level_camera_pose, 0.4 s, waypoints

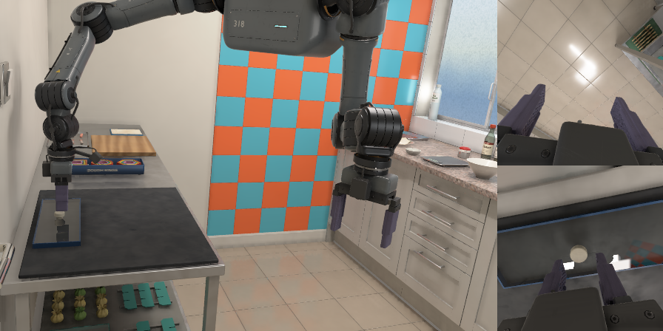R -461 459 1157, 0 100 0, -34 0 94, 44. L 249 334 826, 0 100 0, -79 0 61, 94. Base. Camera 524, 2 26 97, 100 -9 0
R385615539500600500466500594044 L562584456500600500421500561094 B500500500

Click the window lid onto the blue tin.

R383616538499600500467500594044
